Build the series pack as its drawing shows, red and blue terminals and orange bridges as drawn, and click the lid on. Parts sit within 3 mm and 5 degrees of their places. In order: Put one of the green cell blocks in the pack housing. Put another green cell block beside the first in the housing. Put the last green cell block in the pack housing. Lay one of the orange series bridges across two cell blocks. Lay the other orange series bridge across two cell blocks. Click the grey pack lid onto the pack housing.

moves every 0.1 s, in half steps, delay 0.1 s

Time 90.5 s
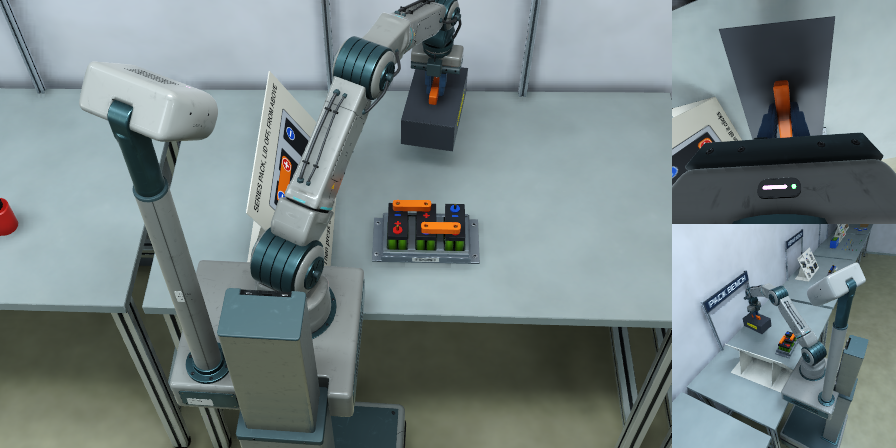C551 R538861634504600495596495472018e497773561

R495476449500532500500
R495480449500532500500
R495484449499532501500
R495486449499532501500
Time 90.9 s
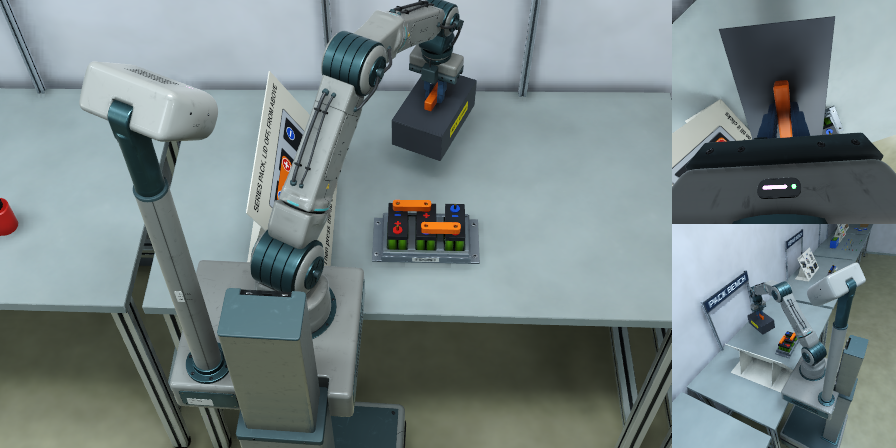C551 R537856624503600495586495449018e493765554

R493486448500532500500
R490486448499532499500
R490486448497532500500
R493488451500530500500
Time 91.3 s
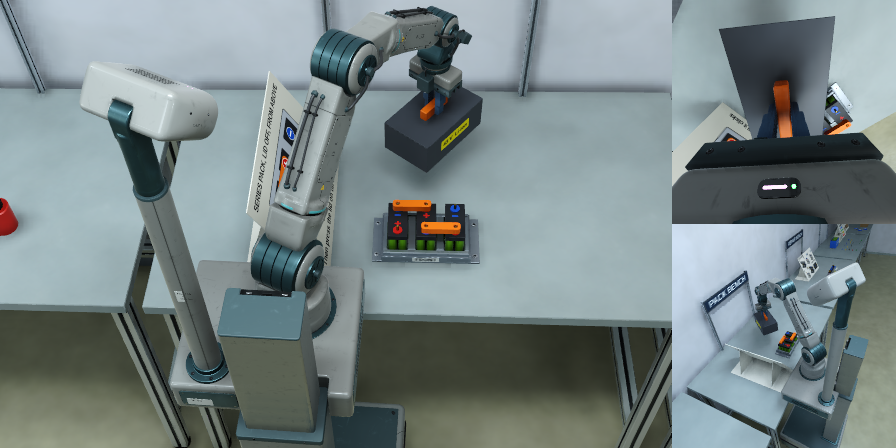C551 R535853612501600494571495430018e489758547

R495490449500530500500
R495490446500532500500
R493490448500532500500
R495492446499532501500
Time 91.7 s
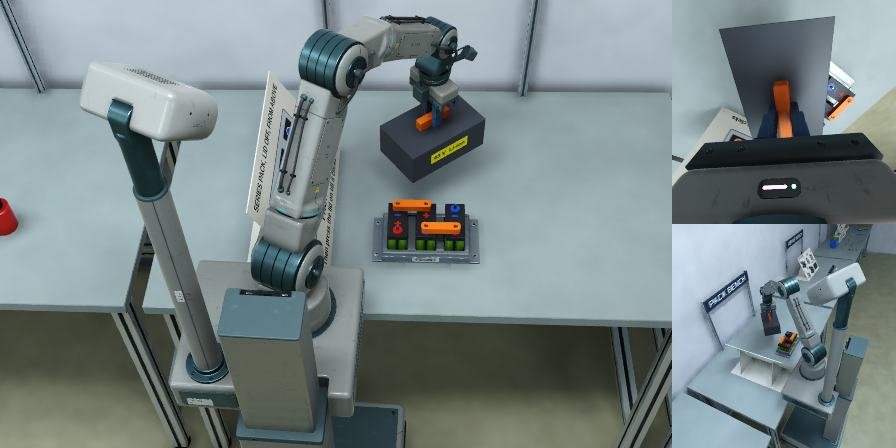C551 R534852601500600494552495415018e485753540

R495494446499532501500
R496496448500532500500
R496498448500532500500
R495500446500532500500
